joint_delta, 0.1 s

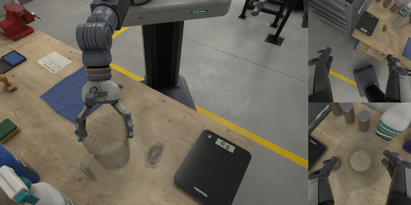R joints 14 94 165 4 -59 83, 754 -331 158, 56 -8 -83, -14 -99 0, 110, tips 0 -64 146, 12 64 147, -12 63 147. L joints 14 117 50 24 -93 64, 569 199 329, 45 -30 -84, -34 -93 15, 126, tips 0 75 145, 12 -74 147, -12 -74 147. Torso joints 715. Camera 1034 -234 615, -62 8 -78, 16 99 -3

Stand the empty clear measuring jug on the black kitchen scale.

R500518501499483501485t500533501i500472502m500473502
